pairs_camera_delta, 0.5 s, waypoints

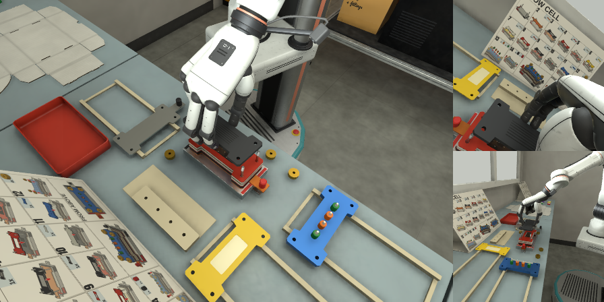R -10 -46 564, -3 59 81, -69 57 -44, 49, tips 21 31 177, 33 101 178, 9 101 178, -14 61 79, -31 60 72. Base. Camera 561, 2 -57 -82

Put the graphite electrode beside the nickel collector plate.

position x=-102 y=-54 z=+27 rotation rx=-0.7 ry=+20.1 rz=+29.2 grip=-15 thumb thumb_x=+1 thumb_y=+18 thumb_z=-4 index index_x=-1 index_y=-10 index_z=-2 middle middle_x=+0 middle_y=-8 middle_z=-2 ring ring_x=+0 ring_y=+0 ring_z=+0 little little_x=+1 little_y=+0 little_z=+0 | base forward=+0 left=+0 turn_left=+0.0
